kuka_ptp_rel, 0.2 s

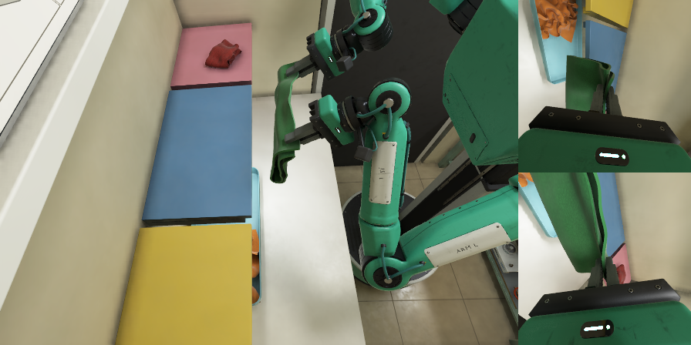R joints 118 34 -107 130 50 -85 17, 573 -111 534, 83 -6 -55, 55 -9 83, 8. L joints 52 15 -37 128 11 -114 129, 590 103 533, 83 -3 -55, 55 -7 83, 7. Torso joints 827. Base. Camera 631 468 1027, 6 -50 -86, -100 2 -8

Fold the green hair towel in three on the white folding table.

R: PTP_REL {A1 0.98, A2 0.93, A3 -0.13, A4 -2.42, A5 -0.76, A6 3.36, A7 -3.54}
R: GRIP(6.8)
L: PTP_REL {A1 2.18, A2 -1.09, A3 -0.38, A4 -1.31, A5 -1.90, A6 -1.37, A7 0.57}
L: GRIP(6.8)
